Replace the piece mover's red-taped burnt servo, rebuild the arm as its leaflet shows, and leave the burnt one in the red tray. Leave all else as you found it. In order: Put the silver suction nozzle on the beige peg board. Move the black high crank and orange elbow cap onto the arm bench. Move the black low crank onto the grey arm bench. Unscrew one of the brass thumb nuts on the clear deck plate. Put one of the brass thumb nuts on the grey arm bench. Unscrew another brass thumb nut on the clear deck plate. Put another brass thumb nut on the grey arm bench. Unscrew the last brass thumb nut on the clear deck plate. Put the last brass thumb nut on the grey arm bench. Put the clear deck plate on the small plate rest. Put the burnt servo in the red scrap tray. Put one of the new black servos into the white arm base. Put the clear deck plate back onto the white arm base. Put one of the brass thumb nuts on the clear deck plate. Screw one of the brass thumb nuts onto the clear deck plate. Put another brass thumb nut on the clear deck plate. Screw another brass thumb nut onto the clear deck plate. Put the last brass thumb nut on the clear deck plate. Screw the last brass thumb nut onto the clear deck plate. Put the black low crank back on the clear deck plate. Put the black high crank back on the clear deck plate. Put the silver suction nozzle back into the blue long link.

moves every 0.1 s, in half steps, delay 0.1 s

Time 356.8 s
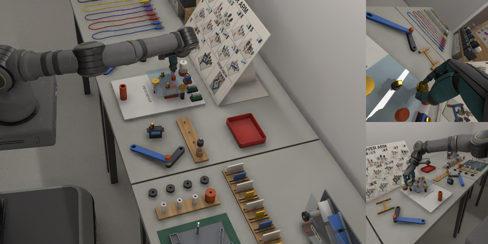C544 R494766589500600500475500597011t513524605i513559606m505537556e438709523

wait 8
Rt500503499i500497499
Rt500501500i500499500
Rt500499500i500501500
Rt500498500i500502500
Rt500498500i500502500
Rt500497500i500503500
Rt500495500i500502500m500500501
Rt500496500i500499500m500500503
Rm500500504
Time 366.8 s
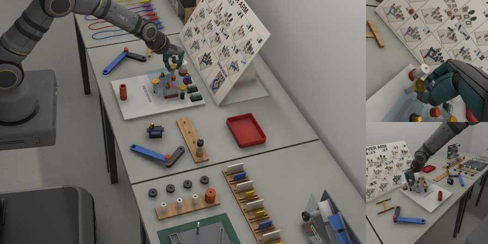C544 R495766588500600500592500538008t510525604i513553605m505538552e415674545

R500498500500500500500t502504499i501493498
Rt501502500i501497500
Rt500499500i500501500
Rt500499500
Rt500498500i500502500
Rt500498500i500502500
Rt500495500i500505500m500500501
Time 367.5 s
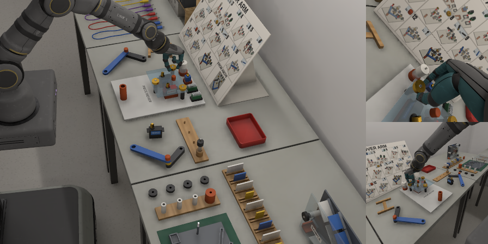C544 R495765588501600500592499538012t510523604i513556606m505538552e414674545

Rt502495500i500505500m500499504
Rm500498506
Rm500498506
Rm500500506
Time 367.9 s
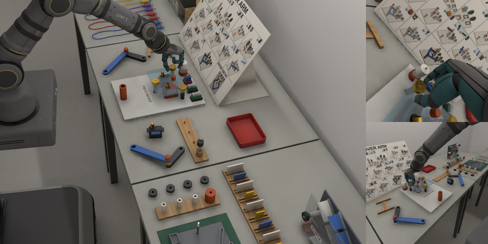C544 R494765588500600500593500538018t512518604i513561606m505536557e414674545

R500500498t501500500
Rm500500502
Rm500500502
Rm500500501
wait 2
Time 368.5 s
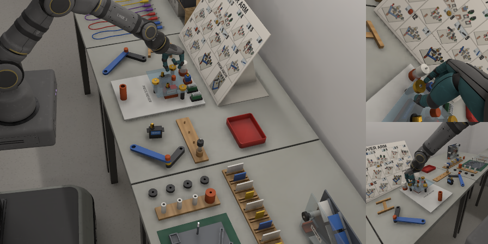C544 R494766588500600500593500538018t513518604i513561606m505536562e414674545

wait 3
R500500498500506500500
R502500500500520500500
R502500500500534500500
R502498502500544500500
R502498502500548500500
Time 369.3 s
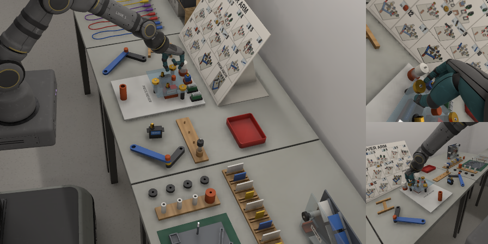C544 R495766588500600500597500525019t512518604i513561606m505536562e412674551

R504498502500552500500
R504498502500562500500
R506498502500574498500
R500500500500490500500
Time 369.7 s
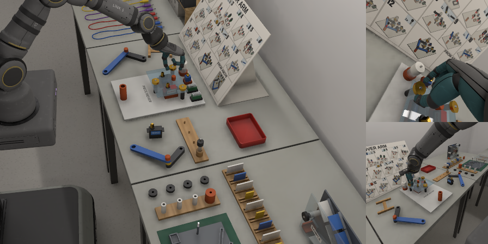C544 R495766588499600500600501500019t512518604i513561606m505536562e408676558

hold
hold
hold
hold
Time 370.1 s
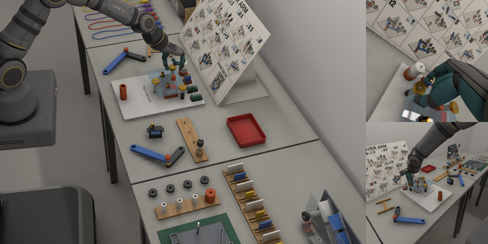C544 R495766588499600500600501507019t513518604i513562606m505536562e409676558

R500500498500494500500t500496500i500503499
R500500498500492500500t499491500i499508499
R500498498500490500500t499490500i499509500
R500498498500490500500t500493500
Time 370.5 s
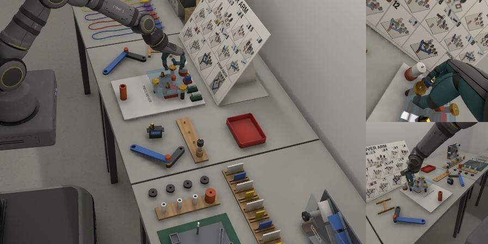C544 R495766588499600500599501511025t513514604i513566605m505537562e409676557

R500498498502490500500
R500498498500488500500
R502500498500488500500t500499500
R502500498500488500500
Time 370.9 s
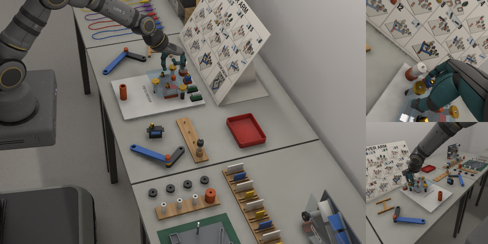C544 R495766588499600500598501517033t513508604i512570606m505536562e410675554

R502500498500488500500
R500498498
hold
hold
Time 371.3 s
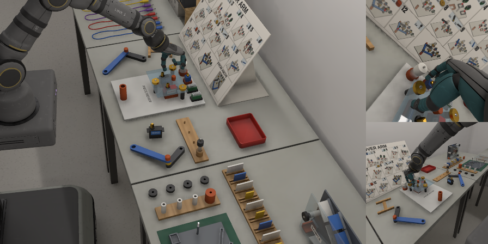C544 R495766588499600500598501522033t513508604i512570606m505536562e411675553

hold
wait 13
R500500500500510500500
R502500500500528500500
R502500502500546500500
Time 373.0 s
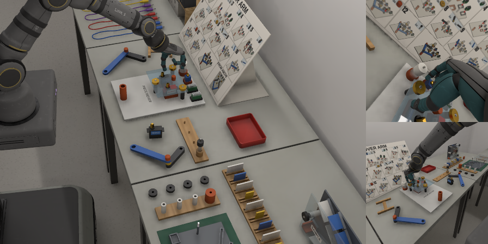C544 R495766588499600500598501522033t513508604i512570606m505536562e411675552

R502500502500558500500
R504498502500566500500
R504498502500570500500
R504498502498572500500
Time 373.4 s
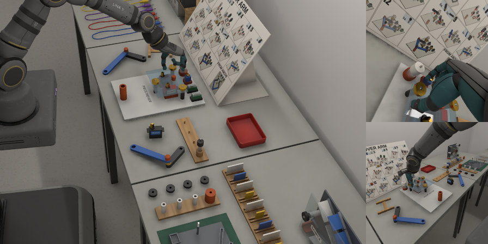C544 R495766589499600500600501491033t512508604i512570606m505536562e407679564

R502498500498572498500
R502498500498574498500
R502498500500568498500
R502500500500550500500
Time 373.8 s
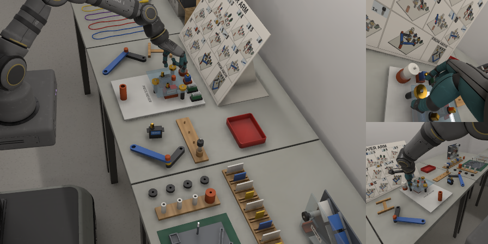C544 R496766589499600500589501454033t512508604i512570606m505536562e406686571

hold
hold
R500498498
hold
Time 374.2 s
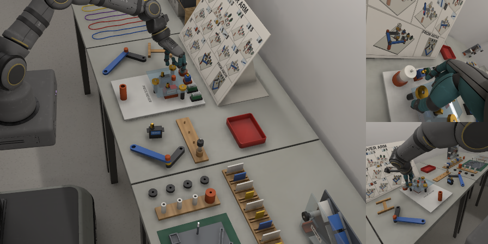C544 R496766589499600500580501440033t512508604i512570606m505536562e407689573

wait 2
Rt500504500i500497500
Rt500506500i500496500
Ri500496500
Rt500505500i500495500
Rt500504500i500495500
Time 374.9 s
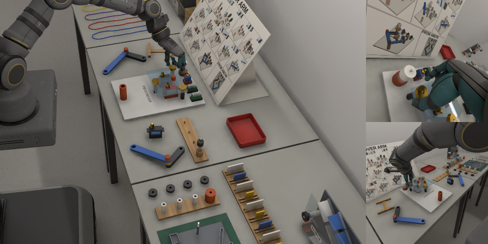C544 R496766589499600500580501440027t512512604i512567606m505536562e407689573

Rt500504500i500495500
Rt500499500i500494500
Ri500494500
Ri500494500
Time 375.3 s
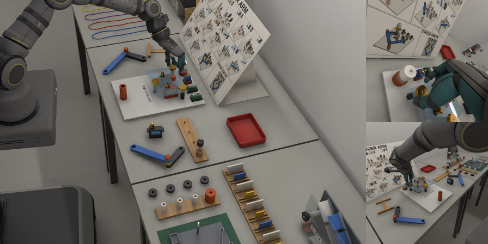C544 R496766589499600500580501440022t513515604i513562606m505536562e407689573

Ri500494500
Ri500494500
Ri500494500
Ri500493500
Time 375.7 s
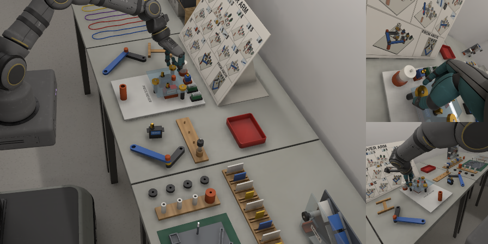C544 R496766589499600500580501440020t512513604i513555606m505536562e407689573

Ri500493500
Ri500492499
Ri501492499
Rt500504500i500494498
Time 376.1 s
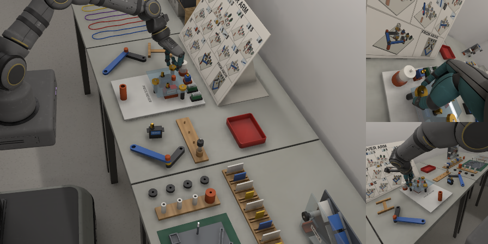C544 R496766589499600500580501440017t513513604i513550607m506535561e407689573

Rt500509499i501490496m500501499
Rt501511499i502488496m500500498
Rm500500497
hold
Rm500500497
R500498498m500500497
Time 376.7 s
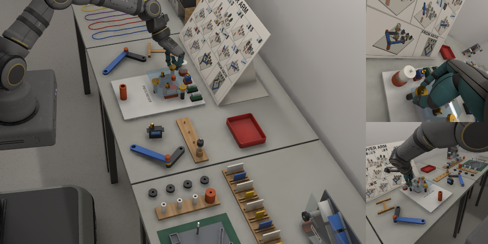C544 R496766589499600500580501440014t513515605i514547606m506536559e407689573

hold
hold
Rm500500497
hold
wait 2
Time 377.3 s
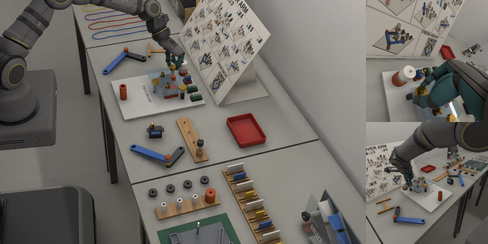C544 R496766589499600500580501440014t513515605i514547606m506537553e407689572

Rm500501499
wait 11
R500500500500498500500
R500500500500490500500
R500500500500482500500
R500498498500474500500
R500498498500470500500
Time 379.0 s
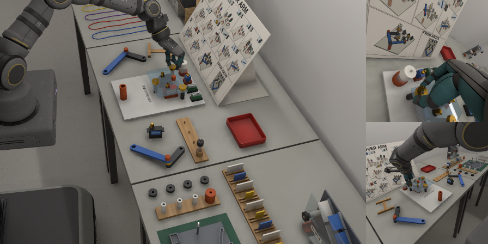C544 R496766589499600500583501444014t513515605i515547606m506537553e407687572

R500498498500470500500
R500498498500470500500
R500498498500470500500t497509498
R500498498500468500500
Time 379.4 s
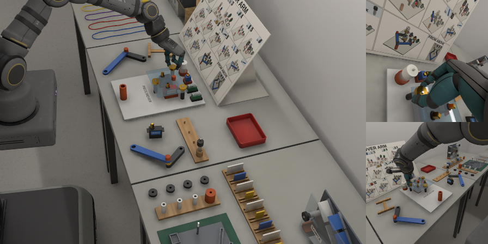C544 R496766589499600500591501458014t516515605i514547606m506537553e406684570

R500500498502468500500
R500500498502468500500
R500498498500468500500t494508499i501489496
R500498498500468500500
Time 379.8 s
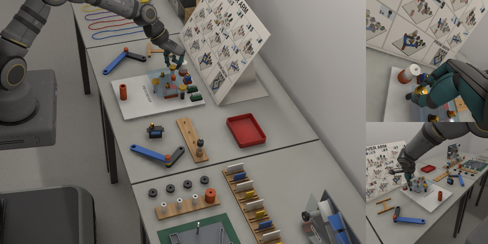C544 R496766589499600500596501473015t517515604i514547606m506537553e406681567

R500498498500468500500
R500500498500470500500
R500498498500470500500
R500500498500468500500
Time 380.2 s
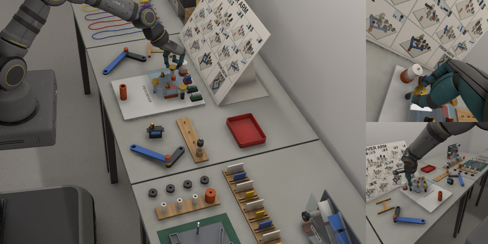C544 R496766589499600499599501489015t515515605i513547606m506537553e407679563

R500498498502468500500t494510498
R500498498502468500500
R500498498502468500500
R500498498500468500500
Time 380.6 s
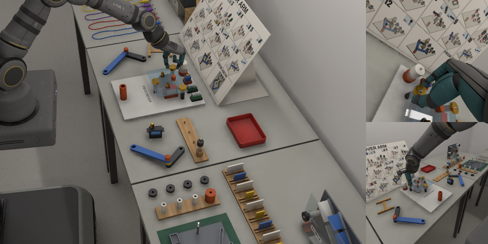C544 R496766589499600500600501505015t515515605i513548606m506537553e409677559

R500500498500468500500
R498498500500468500500
R500498500500470500500
R500498500502472500500t499508499
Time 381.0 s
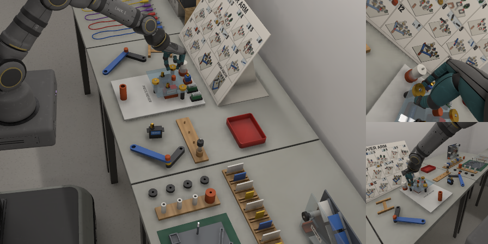C544 R496766589500600499598501520014t511516604i513548606m506537553e411676554

R500498502502478500500
R498498502t503506499
hold
hold
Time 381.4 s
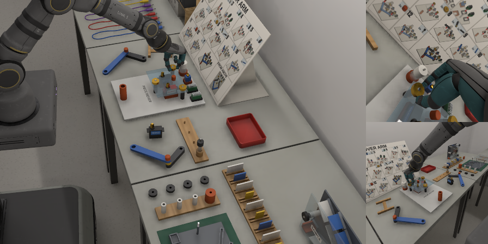C544 R496766589500600499595500532012t509518604i513547606m506537553e414675549

hold
hold
R498500502500492502500
R500500500500478502500
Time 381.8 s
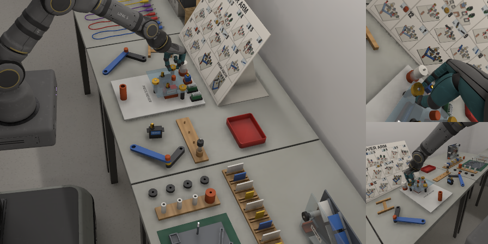C544 R496766589500600500594500533012t510518604i513547606m506537553e414675548

R500500498500464502500
R500500498500456500500
R500500500500452500500
R500500500500452500500t502505499
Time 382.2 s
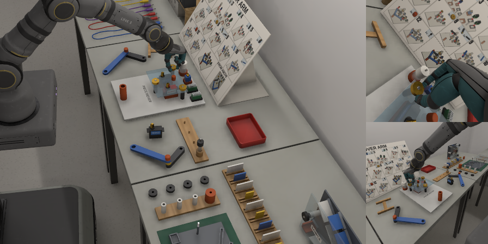C544 R496766588500600499587501549011t511519604i513546606m506537553e417676542

R500498500502450500500
R498500502502442502500
R500498500502432502500t501503500
R500498500502420502500
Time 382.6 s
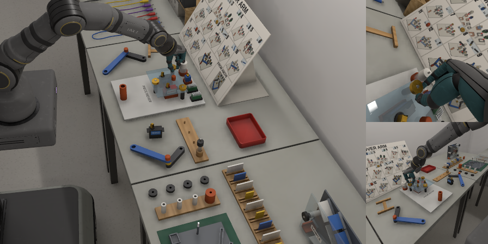C544 R497766588500600499571501571008t512521603i514546605m506537553e423679531

R500498498502414502500
R500498498502414500500
R498498498502414502500t501502500i501492497
R498498498502416502500m500501500
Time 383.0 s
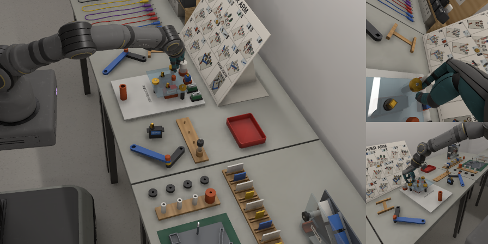C544 R498766589501600499534501594006t512523604i514544605m506537553e431691520

R498500498500418502500
R498498498500510500500
Rt501504499i502489497
hold
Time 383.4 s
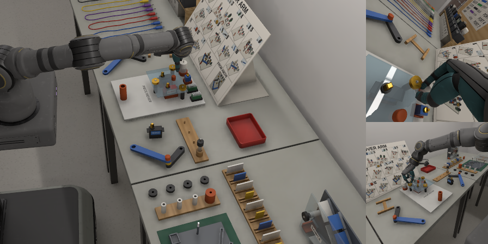C544 R498765589501600499508501600004t513524604i514542604m506538553e436702521

Rt500504499
Rt500503500i502489496
R498498498500498500500i501493497
R498498500500498500500t500497501i499504501m500499502
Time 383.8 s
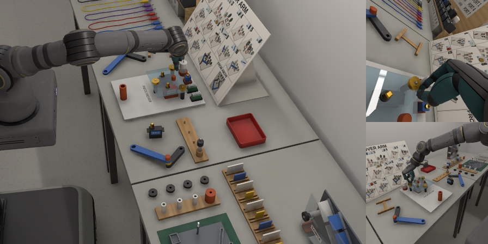C544 R498765589502600499522500597000t513528603i515538604m506538553e433696519

Rt500488502i498521503m500498506
Rt500482501i498531503m499500506
Rt499483501i498531501m500499507
Ri499522497m500500505
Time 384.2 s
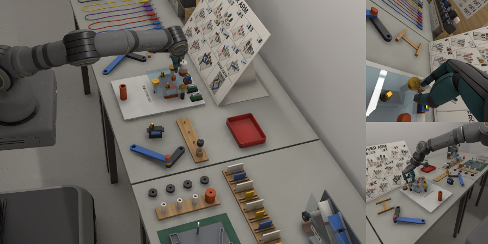C544 R498765589502600499521500598019t513516605i513557608m505537558e433696519

Ri500511498m500500502
Ri500504499m500500501
hold
Rm500500501
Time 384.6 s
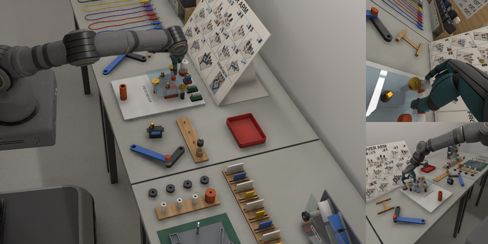C544 R498765589502600499521500598033t512508605i513570605m505537562e433696519

Ri499501500
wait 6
Ri499502501
hold
hold
hold
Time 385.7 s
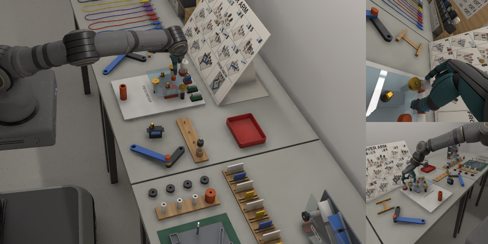C544 R498765589502600499521500598034t512508605i513570606m505537562e433696519

Ri499502499
hold
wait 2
R502500500500504500500
R500500500500526500500
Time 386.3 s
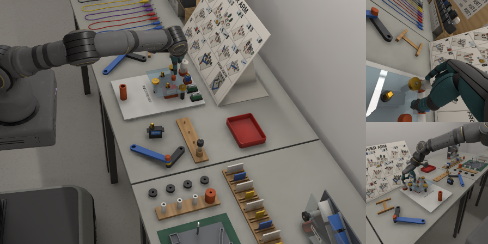C544 R498765589502600499521500598034t512508605i513570605m505537562e433696519

R496500500500552500500
R496500500500572500500
R496500500500578500500
R500500498500576500500i498504500
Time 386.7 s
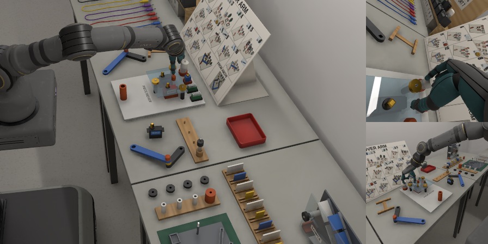C544 R497765589501600499539501592033t512508605i513569605m505537562e431691520

R502500496500572500500
R504500498500492500500
Ri496506499
Ri496506499
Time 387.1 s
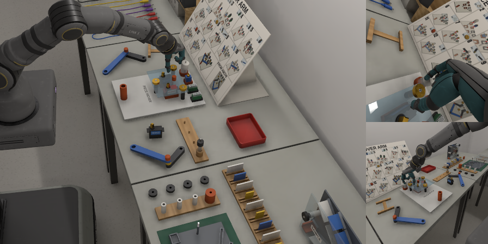C544 R496765590500600498563502578033t512508605i513570606m505537562e427684525

hold
hold
R504498498500484500500
R504498498500468500500
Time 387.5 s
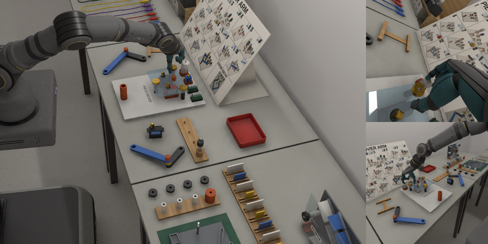C544 R496765590500600498553501585034t512508605i512571605m505537562e428686523

R502498498500454500500
R502498498502448500500
R500500498502446500500i500501500
R502500498502448500500i502497501
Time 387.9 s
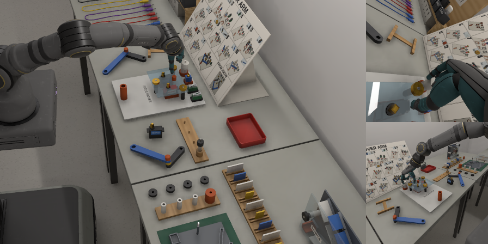C544 R496765590501600498533501594036t512508605i510574605m505537562e432693519

R500500498500462500500
hold
R500500500500490500500i501498500
hold
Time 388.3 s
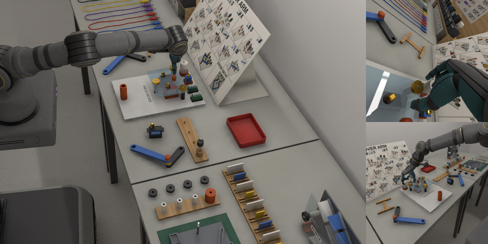C544 R497765590501600499514501599034t512508605i512572606m505537562e434698520

R500500500
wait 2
R500498498
Rt501503500i500496500
hold
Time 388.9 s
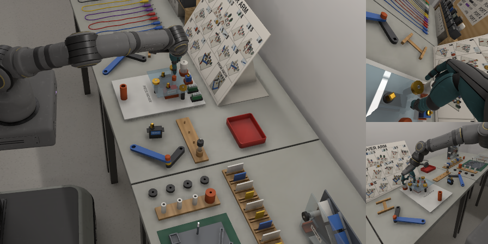C544 R496765590501600499512501599034t512508605i513570606m505537562e434698520

Rt500503500i500496500
Rt500504500i500495500
Ri500495500
Rt500504500i500495500
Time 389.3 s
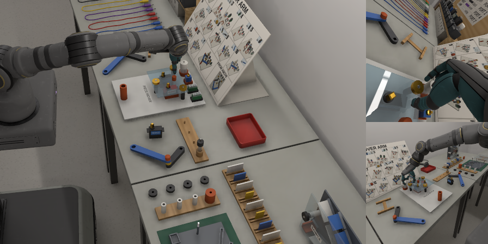C544 R497765590501600499513501599027t513511605i513565606m505537562e434698520

Rt500504500i500494500
Rt500504500i500494500
Rt500505500i500494500
Rt500505500i500494500
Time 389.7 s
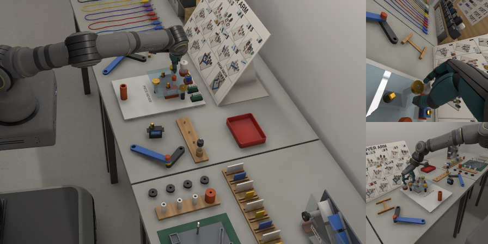C544 R497765590501600499513501599020t513515605i513559606m505537562e434698520

Rt500505500i500494500
Rt500506500i500494500
Rt500506500i501494500
Rt500501500i501494500
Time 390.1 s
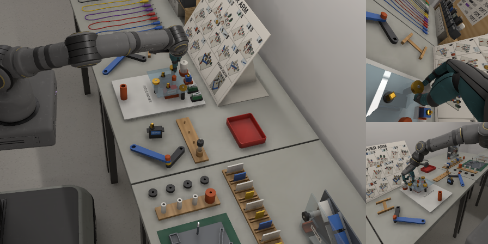C544 R497765590501600499513501599012t513520605i513552606m505537562e434698520

Rt500504499i500496499
Rt501508498i501492497m500500498
Rt501510497i501491496m500500497
Rt501511497i502490496
Ri502490497m500500497
Rm500500497
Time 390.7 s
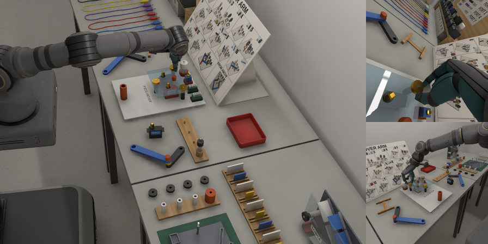C544 R497765590501600499513501599008t512523604i513549605m505537560e434698520

hold
hold
Rm500500497
R500498500
hold
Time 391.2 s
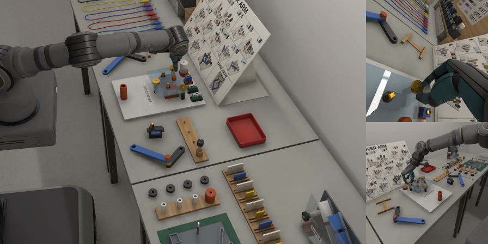C544 R497765590501600499513501599007t511523604i514549606m506537556e434698520

Rm500500498
hold
hold
hold
hold
hold
hold
R500498498
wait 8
R500498500500496500500
R500498500500488500500
